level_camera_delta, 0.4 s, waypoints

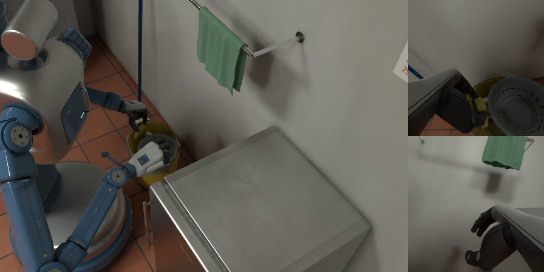R -125 1480 1213, 32 67 67, 72 -63 28, 52, tips 21 30 177, 34 103 178, 9 103 178, -14 57 94, -30 56 84. L -266 1790 1635, 13 99 -11, -59 -1 -81, 21, tips 22 -36 176, 22 -92 178, 9 -64 89, -15 -61 79, -31 -60 72. Camera 2176, 3 75 66, 100 -4 0

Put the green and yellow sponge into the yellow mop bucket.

R500500500500500500501t500500500i500500501m500501500r500500499l501500499 L499660498496503501486t501494499i501507498m500500500r500499500l501500500
